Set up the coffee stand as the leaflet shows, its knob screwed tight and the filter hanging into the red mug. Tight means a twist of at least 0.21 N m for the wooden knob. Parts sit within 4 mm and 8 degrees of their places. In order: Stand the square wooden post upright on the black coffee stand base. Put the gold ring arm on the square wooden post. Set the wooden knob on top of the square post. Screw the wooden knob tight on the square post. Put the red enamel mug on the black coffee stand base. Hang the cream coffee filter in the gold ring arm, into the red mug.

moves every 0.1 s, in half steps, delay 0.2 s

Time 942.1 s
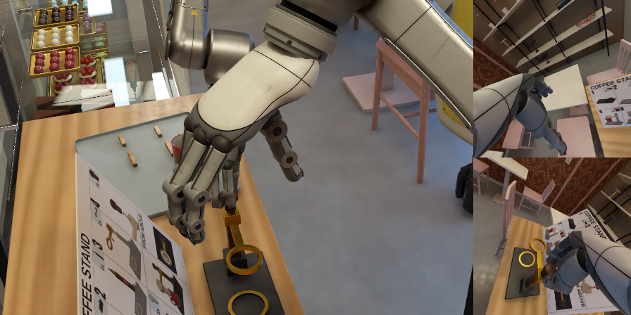C536 R483680471500600500473500404030t515527634i526573635m506574635r489544566e485583568 L491603375500600500583500556104t509510633i525388635m507387635r489387631e575600347

hold
Rr500500502
hold
hold
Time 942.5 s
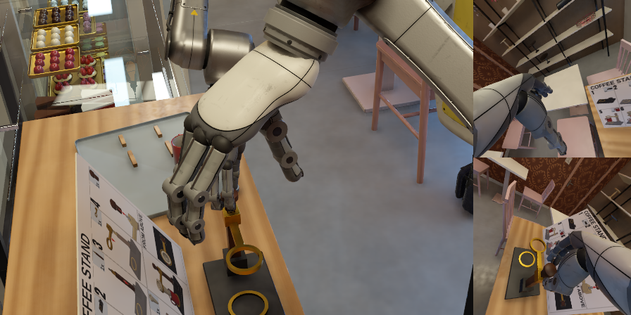C536 R483680471500600500473500404036t514525634i525576635m506577635r489543571e485583568 L491603375500600500583500556104t509510633i525388635m507387635r489387631e575600347

Rt500502500i500496500m500497500
Rt501504500i500495500m500496500
Ri500495500
Rt500503501i500495500m500496501
Rt500502501m500496501
Rt500503500m500496500
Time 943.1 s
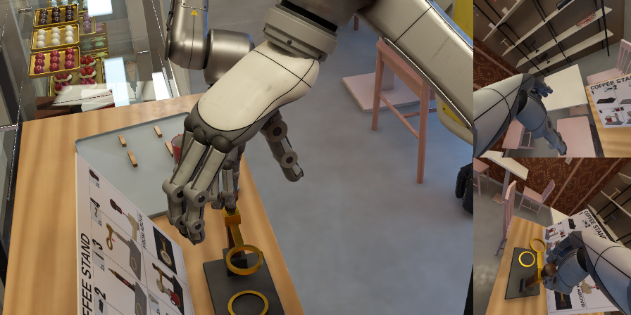C536 R483680471500600500473500404028t515528634i525571636m506573635r489543571e485583568 L491603374500600500583500556104t509510633i525388635m507387635r489387631e575600347

Rt500504499i500498499m500498499
Rt501510497i499495498m500496497r500500497
Rt501514496i499493498m500495497
Rt501513496r500500497
Rt501514496i499492498m500494498r500500497
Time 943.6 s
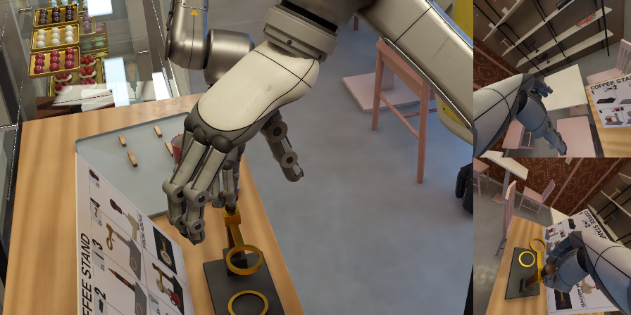C536 R483680471500600500473500404023t515530634i525569635m506570635r489543570e485583568 L491603374500600500583500556104t509510633i525388635m507387635r489387631e575600347

Rt501514496r500500497
Rt501516496i499491498m500493498r500500497
Rt501516496r500500497
Rt501516496r500501497
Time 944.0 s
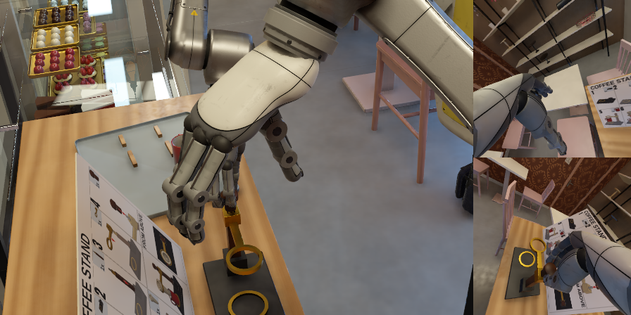C536 R483680471500600500473500404022t515531634i526568635m507569635r489543566e485583568 L491603375500600500583500556104t509510633i525388635m507387635r489387631e575600347

Rt500508498i499496499m500497499r500500499
Rt500500499i499500500m500500499r500500502
Rt500499500i500501500m500501500
Rm500501500
Rt500499500i500501500m500501500
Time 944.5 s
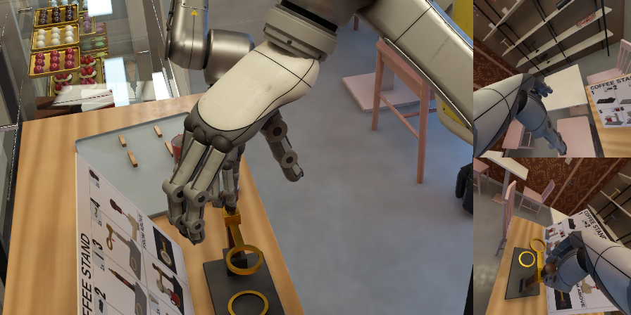C536 R483680471500600500473500404024t515529634i526569636m507570635r489543565e485583568 L491603374500600500583500556104t509510633i525388635m507387635r489387631e575600347

Ri500502500m500502500
Rt499496500i500505500m500505500
Ri500506500m500505500r500500503
Rr500500504
Rt500499500r500500504
Rr500500503
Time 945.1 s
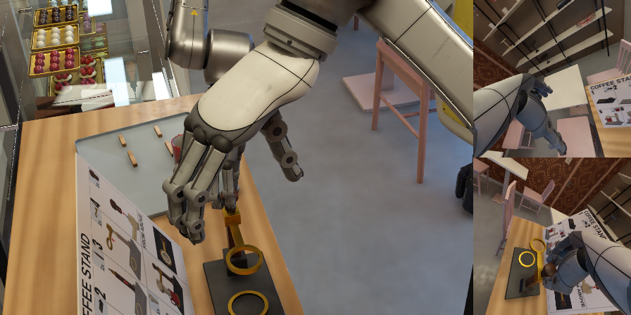C536 R483680471500600500473500404034t514525634i526575636m507575635r489543567e485583568 L491603374500600500583500556104t509510633i525388635m507387635r489387631e575600347

hold
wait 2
Rt500503500i500495499m500497500
Rt501505500i500494499m500496500
Ri500494500m500496500
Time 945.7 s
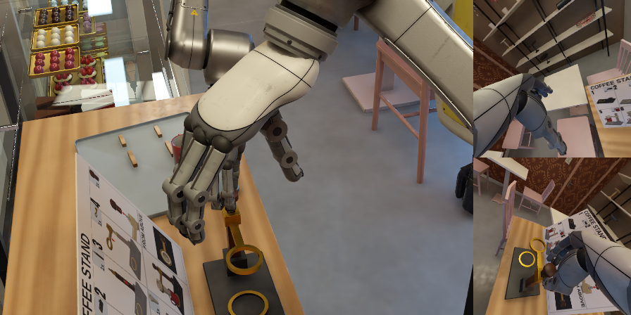C536 R483680471500600500473500404036t514525634i526576636m507576635r489543571e485583568 L491603374500600500583500556104t509510633i525388635m507387635r489387631e575600347

Rt501504500i500496500m500496500
Rt500500501m500496500
Rt500505499i499499499m500498499
Rt501515496i499495498m500495498r500500497
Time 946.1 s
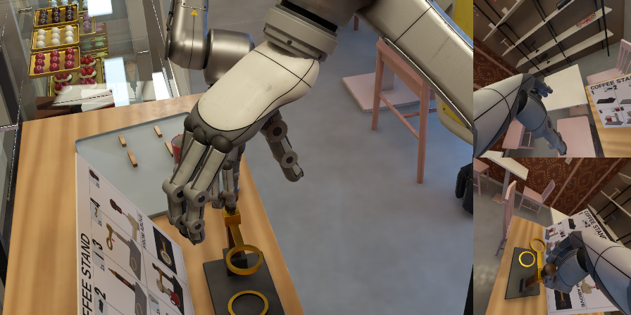C536 R483680471500600500473500404025t515529634i526570635m507571635r489543571e485583568 L491603375500600500583500556104t509510633i525388635m507387635r489387631e575600347

Rt502523492i498491497m500492496
Rt502521493i499490497r500500497
Rt502522493i498488497m499490496r500500497
Rt502521493r500500497
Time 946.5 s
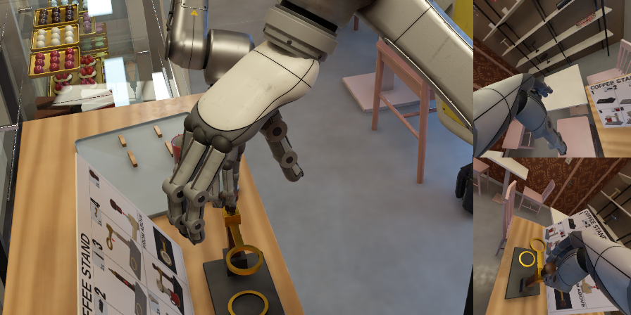C536 R483680471500600500473500404022t516532634i525569635m507570634r489544568e485583568 L491603375500600500583500556104t509510633i525388635m507387635r489387631e575600347

Rt501522493r500500497
Rt501521493i499489497m500491497r500501497
Rt501511497i499495498m500496498r500500499
Rt500501500i500501500m500501500r500500502
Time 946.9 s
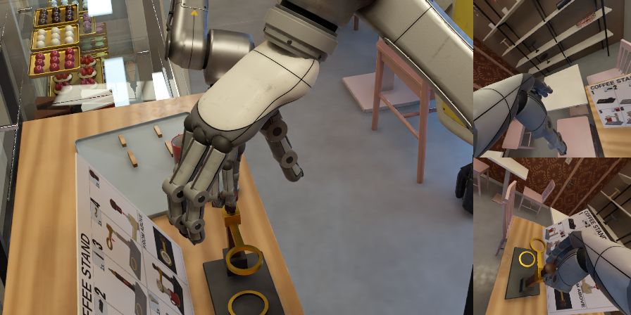C536 R483680471500600500473500404021t515531634i526569635m506569634r489544564e485583568 L491603374500600500583500556104t509510633i525388635m507387635r489387631e575600347

Rt500499500
Ri500501500m500501500
Rt500500499m500501500
Rt500500499i500501500m500501500
Rt499497500i500504500m500504500
Rt499496500m500503500
hold
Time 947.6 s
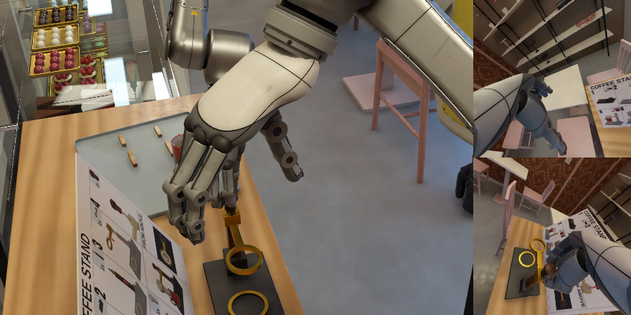C536 R483680471500600500473500404027t515529633i525571635m506572634r489544566e485583568 L491603374500600500583500556104t509510633i525388635m507387635r489387631e575600347

Ri500502500m500501500r500500502
Ri500502500m500502500r500500503
Rm501502501r500500504
Rt500500501
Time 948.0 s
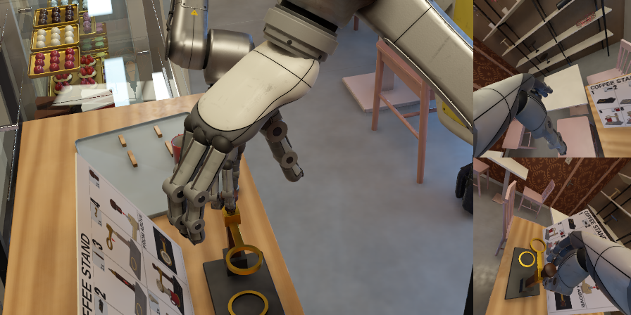C536 R483680471500600500473500404034t514525634i525575635m506575634r489544568e485583568 L491603374500600500583500556104t509510633i525388635m507387635r489387631e575600347

hold
Rt500502500i500497500m500497500r500500501
Rt501505500i500496500m500495500
Rt501506500m500495500
Ri500496500m500495500
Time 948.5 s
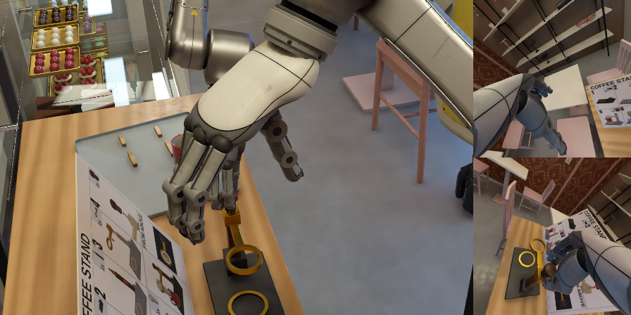C536 R483680471500600500473500404033t514526634i525575635m507575635r489544571e485583568 L491603374500600500583500556104t509510633i525388635m507387635r489387631e575600347

Rt500501500i500496500
Rt500507498i500498499m500497498r500500499
Rt501516495i499495498m499494497r500500497
Rt502520494i499494498m499492496
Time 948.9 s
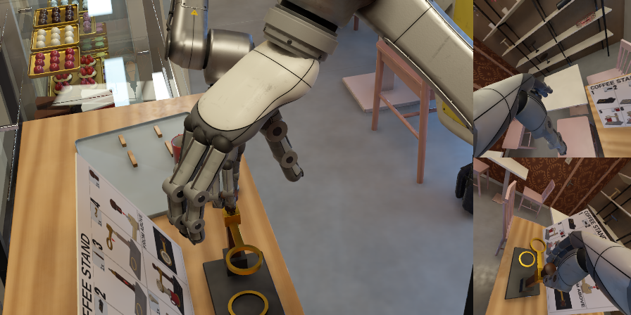C536 R483680471500600500473500404025t515529634i526570635m507570635r489544571e485583568 L491603375500600500583500556104t509510633i525388635m507387635r489387631e575600347

Rt501515496i499495499m500493498r500500497
Rt501515496i499494499m500492498r500500497
Rt501514496r500500497
Rt501515496r500500497
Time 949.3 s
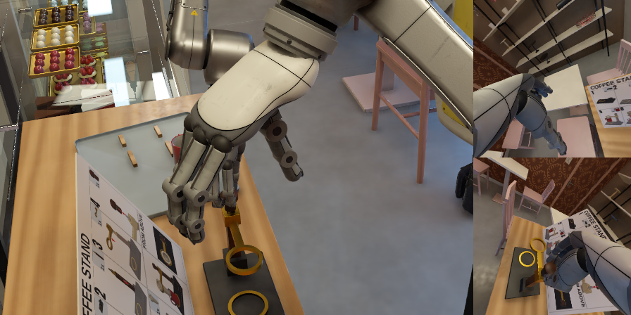C536 R483680471500600500473500404022t516532634i525570635m507570635r489544568e485583568 L491603375500600500583500556104t509510633i525388635m507387635r489387631e575600347

Rt501514496m500493497r500501497
Rt500507498i500497499m500497499r500500499
Rt500501500i500501500m501500500r500500502
Rt500499500m500501500
Ri500501500
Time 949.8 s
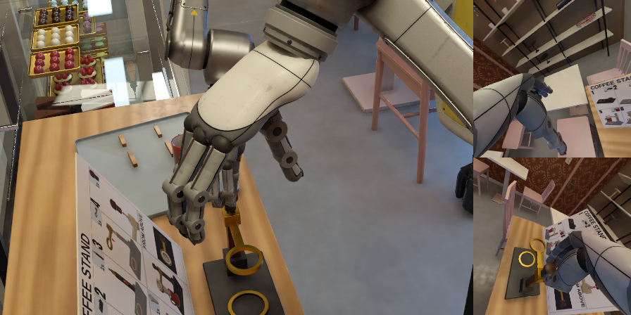C536 R483680471500600500473500404023t515531634i526569635m507570635r489544564e485583568 L491603375500600500583500556104t509510633i525388635m507387635r489387631e575600347

Ri500501500m500501500
Rt500499500i500502500m500501500
Rt499496500i500504500m500505500
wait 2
Ri500502500r500499503
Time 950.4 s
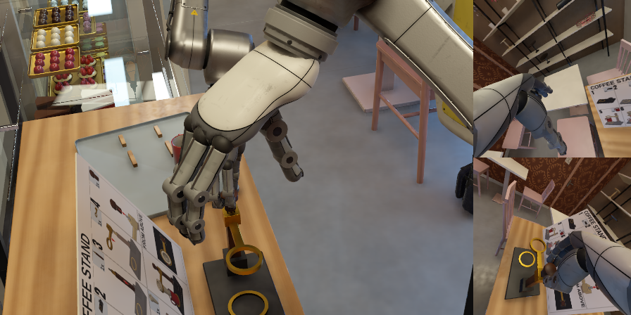C536 R483680471500600500473500404031t515527634i525573635m507574635r489544566e485583568 L491603374500600500583500556104t509510633i525388635m507387635r489387631e575600347

Rr500499504
Rr500500504
hold
hold
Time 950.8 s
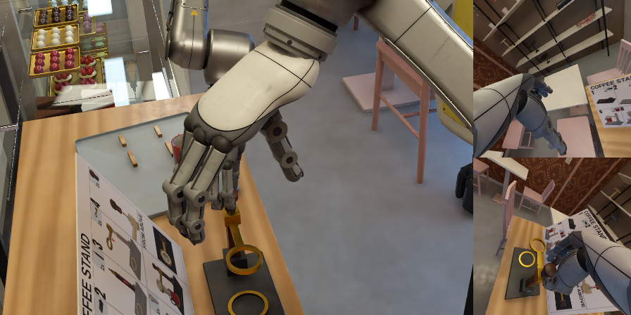C536 R483680471500600500473500404035t514525634i526576635m507576635r489543569e485583568 L491603374500600500583500556104t509510633i525388635m507387635r489387631e575600347

Rt501503500i500498500m500497500r500500501
Rt501505500i500497500m500495500
Rm500495500
Rt501504500i500497500m500495500
Rt500499500i500497500
